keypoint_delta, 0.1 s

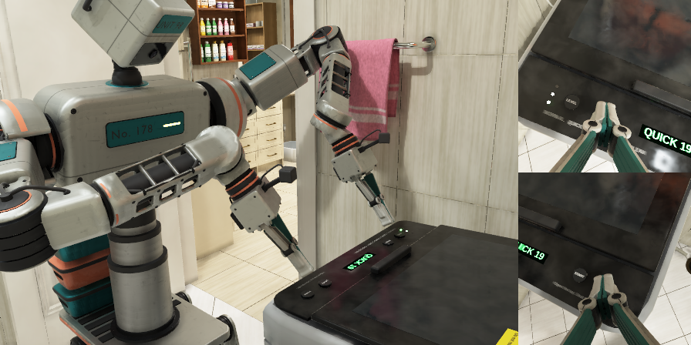R 66 404 772, 55 83 -9, -16 0 -99, 0. L 277 403 990, 44 85 -29, -55 0 -84, 0. Camera 1325, -1 27 96, 100 4 0

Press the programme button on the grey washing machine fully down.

R496495501501501504499501495 L497496502
